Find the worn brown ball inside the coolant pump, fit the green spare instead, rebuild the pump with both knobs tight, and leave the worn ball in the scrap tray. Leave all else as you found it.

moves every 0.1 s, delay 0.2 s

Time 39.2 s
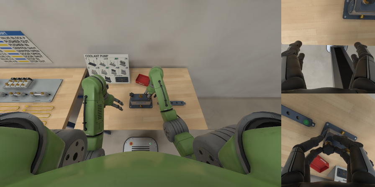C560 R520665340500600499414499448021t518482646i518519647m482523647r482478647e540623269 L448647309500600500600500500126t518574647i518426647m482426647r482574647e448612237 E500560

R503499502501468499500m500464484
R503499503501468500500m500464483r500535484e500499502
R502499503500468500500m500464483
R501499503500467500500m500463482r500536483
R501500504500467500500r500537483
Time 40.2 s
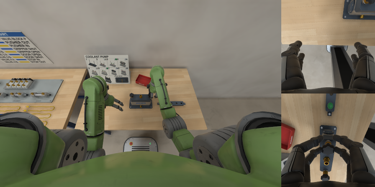C560 R522666344501600500516499401021t518482646i518519647m482522647r482477647e540625273 L447648309500600500600500500126t518574647i518426647m482426647r482574647e448613237 E500560

R500500499501488500500
R500500499501494500500
hold
Rm500462480r500539480
hold
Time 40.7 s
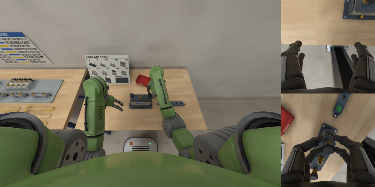C560 R521667345500600500543500410021t518482646i518519647m482522647r482477647e540626273 L447649309500600500600500500126t518574647i518426647m482426647r482574647e448614236 E500560

R501499498 L501498499
R500498498
R500497498
R500496498 L500500498
R500495498
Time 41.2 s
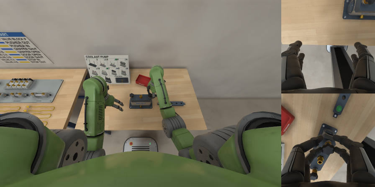C560 R521667345501600500543500410021t518482646i518519647m482522647r482477647e540626273 L448649309500600500600500500126t518574647i518426647m482426647r482574647e448614236 E500560

hold
R500495498
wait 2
R500497498t500493501i500506500m500468483r500534483
R500499498t500488500i500512500m500474485r500528485
Rt500488500i500512500m500477487r500525486
R500498499500501501500m500480489r500523488
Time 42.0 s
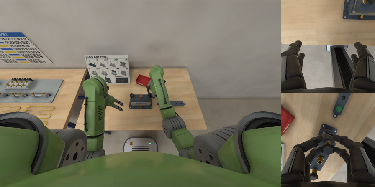C560 R521667345501600500543500410024t518480646i518520647m482522647r482477647e540626272 L447649308500600500600500500126t518574647i518426647m482426647r482574647e448614236 E500560

R500497499500507500500m500482490r500522489
R500496498500514500500m500484491r500521490
R501496496500524500500m500485492r500519491
R501497494500534501500m500486494r500517493
R501496492500542501500m500487495r500516494
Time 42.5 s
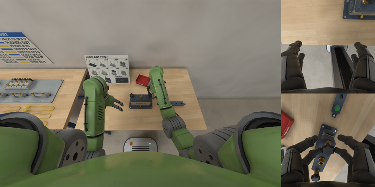C560 R521667345501600500533500406047t518468646i518532647m482523644r482477645e540626272 L447649308500600500600500500126t518574647i518426647m482426647r482574647e448614236 E500560

R500496491500547501500m500488496r500514495
R498496491500549500500m500490497r500512496
R497496491500550500500m500491497r500511496
R496497492500550501500m500493498r500510497
R494498494500550501500m500494499r500508498
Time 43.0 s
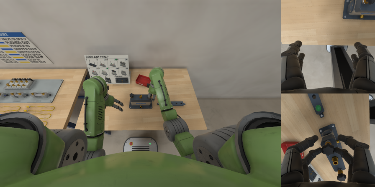C560 R521667341501600499458500409048t518468646i518532647m482523644r482477644e540622269 L447649308500600500600500500126t518574647i518426647m482426647r482574647e448614236 E500560

R493498495500550500500m500496499r500506498e499494497
R493498496500550500500m500497499r500505499
R493499497500550500500m500498500r500503499
R492499499500550500500m500499500r500502500
R493499500500550500500m500501500r500500501
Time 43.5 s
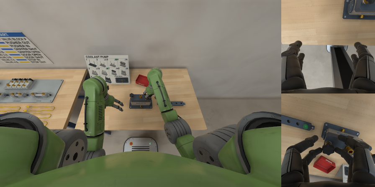C560 R518667339500600499402500479048t518468646i518532647m482525645r482476645e540618267 L447649309500600500600500500126t518574647i518426647m482426647r482574647e448614237 E500560

R493499502501550500500m500502500r500499500
R494499504501550500500m500503501r500498500
R495499505500550501500m500503501r500497500e498495506
R495499505500549501500m500504501r500496501e498500506
R497500505500549500500r500495501
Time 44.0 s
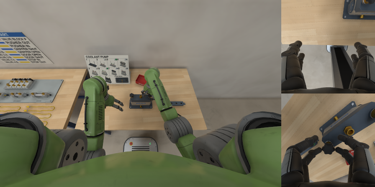C560 R514667340500600500425500566048t518468646i518532647m482527645r482474645e539612268 L447649309500600500600500500126t518574647i518426647m482426647r482574647e448614237 E500560

R498499506501550500500m500503500
R500499506501550500500e498499506
R501499507500550500500
R502499507500550500500
R504500506500550500500e500498505
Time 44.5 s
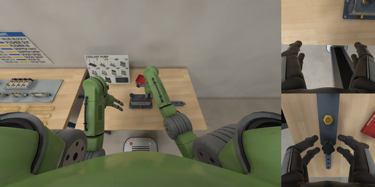C560 R512666344500600500507500600048t518468646i518532647m482532646r482469646e538610271 L447648309500600500600500500126t518574647i518426647m482426647r482574647e448613237 E500560

R505500505501550500500
R506500504501549500500e501499502
R507499502500549500500e501501502
R507499501500545500500
R506499500500539500500
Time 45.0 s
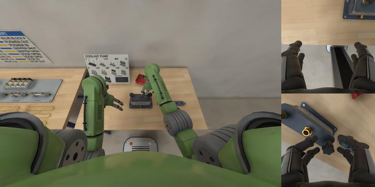C560 R514665348500600501584500555048t518468646i518532647m482532646r482469646e538607274 L448647309500600500600500500126t518574647i518426647m482426647r482574647e448612237 E500560

R504499499500529500500
R503500499500519500500t500503500i500497500m500498500r500502500
R502499499500510500500t500508500i500491500m500492500r500508500
Rt500512500i500488500m500488500r500512500
R500500499t500507500i500497500m500492500r500507500
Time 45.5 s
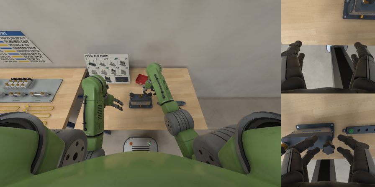C560 R517664348500600500600500495047t518469646i518532647m482532646r482469646e539605274 L447647309500600500600500500126t518574647i518426647m482426647r482574647e448612237 E500560

Rt500507498i500489497m500490498r500510498
Rt500513494i500477491m500477491r500523491
Rt500522489i500465482m500464482r500536482
Rt500519490i500472484m500462481r500537480
Rt500509496i500487493m500466483r500534483
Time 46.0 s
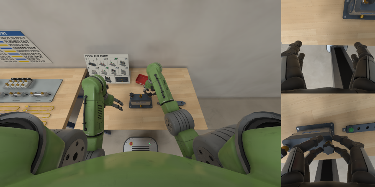C560 R517664348500600500600500492014t518484644i518514644m482524646r482477646e539605274 L447647309500600500600500500126t518574647i518426647m482426647r482574647e448612237 E500560

Rt500506498i500493497m500470487r500530487
Rt500504498i500495498m500472488r500527488
Rt500503499i500496499m500474490r500525490
Rt500501500i500498499m500476491r500523491
Rt500501500i500499500m500478492r500522492
Rt500501500i500499500m500479492r500521492
R500500499501499500500t500499500i500501500m500481493r500519493 L500500499
R499500499501495500500i500502501m500482494r500518494
R498500499500490500500t500498500i500503501m500483494r500517494e499505501
R498500498500484500500t500499500i500501501m500481494r500518494
